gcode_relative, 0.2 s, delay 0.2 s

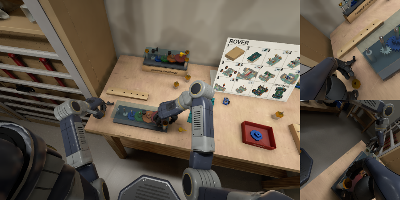R 404 7 81, 0 0 -100, -27 96 0, 34, tips 15 22 125, 24 71 125, 6 71 125, -10 40 66, -22 39 60. L 413 346 33, 0 0 -100, -100 1 0, 34, tips 15 -23 125, 24 -71 125, 6 -72 126, -10 -40 66, -22 -39 60. Base. Head 12 55. Camera 104 16 684, 56 12 -82, 21 -98 0

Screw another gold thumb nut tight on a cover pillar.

T1 G91 G1 X-0.5 Y-0.8 Z0.1
T2 G91 G1 X0.0 Y0.0 Z0.0 A0.0 B0.0 C0.0 S33.9
